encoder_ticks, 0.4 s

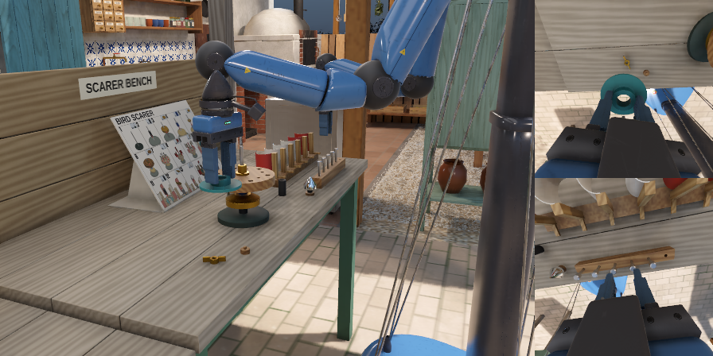R joints 29 -1 105 0 -105 -18, 385 -384 160, 0 1 -100, -19 -98 -1, 34. L joints 19 20 86 0 -106 -44, 530 369 205, 0 0 -100, -42 -91 0, 40. Torso joints 839. Base. Camera 241 1270 464, 20 -94 -27, -98 -20 -2
2381,2041,3245,2054,856,1844,34,2264,2278,3028,2050,838,1547,40,839,0,0,2048

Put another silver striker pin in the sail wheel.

2498,2048,3170,2049,924,1727,34,2264,2279,3027,2049,838,1547,29,839,0,0,2048
